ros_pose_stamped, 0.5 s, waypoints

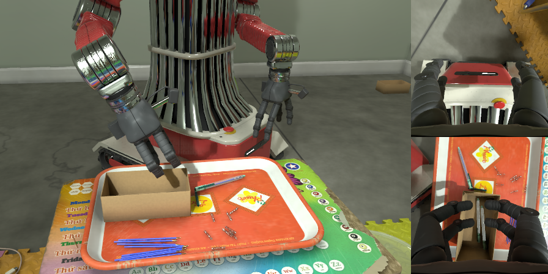R 326 -473 343, 30 34 -89, 80 -60 3, 18, tips 18 -18 130, 18 16 130, -18 16 130, -18 -17 130. L 326 -9 266, -1 0 -100, 0 -100 0, 126, tips 18 74 147, 18 -74 147, -18 -74 147, -18 74 147. Camera 757 -922 703, -54 72 -43, 79 61 1
right_pose: {position: {x: 0.3263, y: -0.4727, z: 0.3426}, orientation: {x: -0.869, y: -0.437, z: -0.214, w: 0.088}}
right_gripper: {position: 0.0180}
right_thumb: {thumb_x: 0.0184, thumb_y: -0.0178, thumb_z: 0.1299}
right_index: {index_x: 0.0184, index_y: 0.0161, index_z: 0.1299}
right_middle: {middle_x: -0.0184, middle_y: 0.0161, middle_z: 0.1301}
right_ring: {ring_x: -0.0184, ring_y: -0.0172, ring_z: 0.1298}
left_pose: {position: {x: 0.3259, y: -0.0089, z: 0.2657}, orientation: {x: -1.000, y: 0.000, z: 0.003, w: 0.001}}
left_gripper: {position: 0.1261}
left_thumb: {thumb_x: 0.0184, thumb_y: 0.0740, thumb_z: 0.1466}
left_index: {index_x: 0.0184, index_y: -0.0741, index_z: 0.1465}
left_middle: {middle_x: -0.0184, middle_y: -0.0741, middle_z: 0.1465}
left_ring: {ring_x: -0.0184, ring_y: 0.0741, ring_z: 0.1465}

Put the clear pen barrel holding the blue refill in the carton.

right_pose: {position: {x: 0.3561, y: -0.3786, z: 0.3056}, orientation: {x: -0.839, y: -0.543, z: -0.026, w: 0.011}}
right_gripper: {position: 0.0202}
right_thumb: {thumb_x: 0.0184, thumb_y: -0.0184, thumb_z: 0.1309}
right_index: {index_x: 0.0184, index_y: 0.0182, index_z: 0.1309}
right_middle: {middle_x: -0.0184, middle_y: 0.0178, middle_z: 0.1301}
right_ring: {ring_x: -0.0184, ring_y: -0.0181, ring_z: 0.1308}
